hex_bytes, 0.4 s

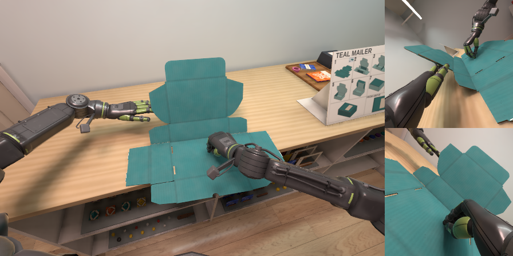R 73 515 377, -14 94 32, -39 -34 85, 0, tips 14 49 121, 22 52 126, 4 50 124, -12 51 122, -28 53 109. L -197 479 474, 45 89 12, -86 46 -23, 30, tips 56 -104 75, 27 -143 95, 5 -153 102, -18 -145 98, -40 -123 85. Base. Head 12 46. Camera 1381, 0 72 69, 100 0 0

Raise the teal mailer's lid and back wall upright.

800800800800800800FFF8008008008008008008008008008008008008008008009557B97C6833802802AD8800800800804807810800800800800800800800800800800800800800800
